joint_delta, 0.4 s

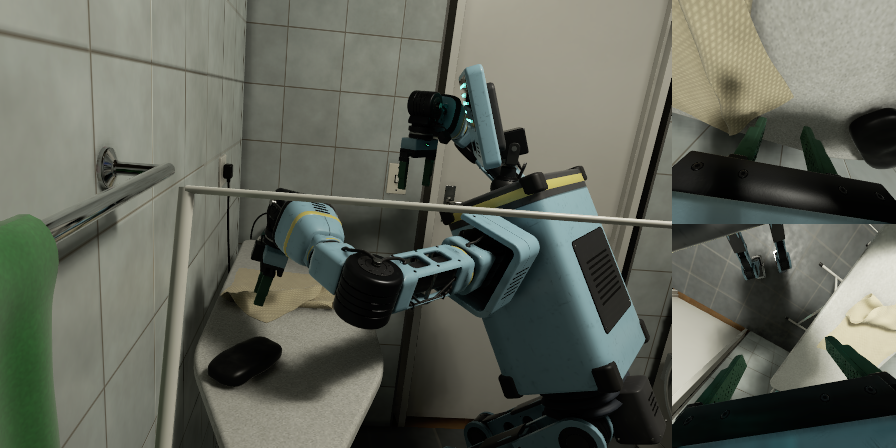R joints 157 2 -76 84 -55 106 -89, 361 56 1171, 0 0 -100, 0 100 0, 110. L joints 138 91 -94 114 81 -95 72, 425 529 947, 19 18 -96, -77 64 -4, 49. Torso joints 347. Camera -317 1166 1374, 63 -74 -25, -74 -66 9

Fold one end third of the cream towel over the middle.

L455503477550472550577503
